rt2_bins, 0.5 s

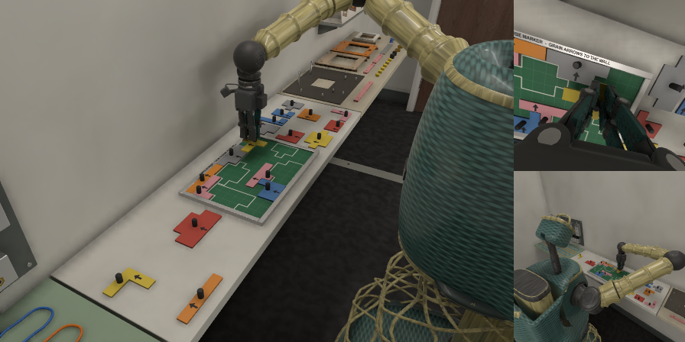R 646 -132 71, 0 0 -100, -12 -99 0, 12. Camera 241 836 657, 30 -76 -57, -93 -37 1

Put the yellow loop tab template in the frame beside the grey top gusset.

0 129 129 122 128 128 128 240
